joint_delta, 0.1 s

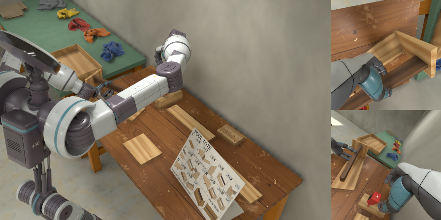R joints 106 23 -101 52 123 -58 -46, 909 -82 341, -2 -4 -100, 41 91 -5, 65, tips 21 15 153, 30 100 155, 6 100 155. L joints 99 48 -125 112 4 -54 -73, 737 233 168, 100 -6 0, 0 -3 100, 43, tips 21 -26 153, 29 -89 154, 5 -89 154. Torso joints 539. Base. Camera -608 -969 1500, 65 38 -66, 49 -87 -1

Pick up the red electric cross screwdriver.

R478479499470500515483499t500500500i500500500m500500500 L501500499501500498499485t503452482i500533489m501519493 B500500500
